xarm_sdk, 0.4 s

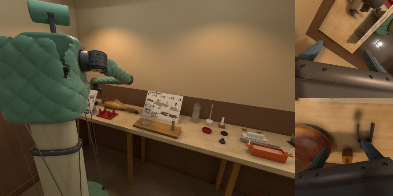R 807 -46 133, 3 -13 -99, 25 96 -12, 90. L 947 185 586, 0 -9 -100, -100 7 0, 110. Base. Camera -911 -474 695, 94 -12 -32, -12 -99 3
right.set_servo_cartesian([806.8, -45.8, 132.9, -173.2, 3.5, 165.8])
right.set_gripper_position(692)
left.set_servo_cartesian([946.8, 185.4, 586.1, -179.9, -4.9, -93.8])
left.set_gripper_position(850)
base.move(0.0, 0.0, 0.0)

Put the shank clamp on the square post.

right.set_servo_cartesian([847.2, 16.5, 91.7, -179.1, 6.0, 159.4])
left.set_servo_cartesian([946.9, 186.2, 585.9, -180.0, -4.8, -93.8])
